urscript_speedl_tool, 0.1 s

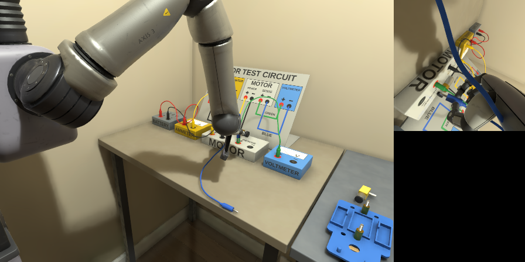R 144 299 696, 73 49 48, -55 -1 84, 2, tips 14 28 90, 18 47 92, 6 38 53, -9 36 47. Base. Camera 404, 1 39 92, 100 -1 0

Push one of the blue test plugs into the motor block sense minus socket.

speedl(in_tool([-0.046, -0.023, 0.100, -0.51, -0.04, -0.29]), a=5)
rq_move(255)
set_thumb([-0.003, -0.019, 0.010])
set_index([-0.006, 0.014, 0.010])
set_middle([0.000, 0.000, 0.000])
set_ring([0.000, 0.000, 0.000])
set_base([0.000, 0.000, 0.00])
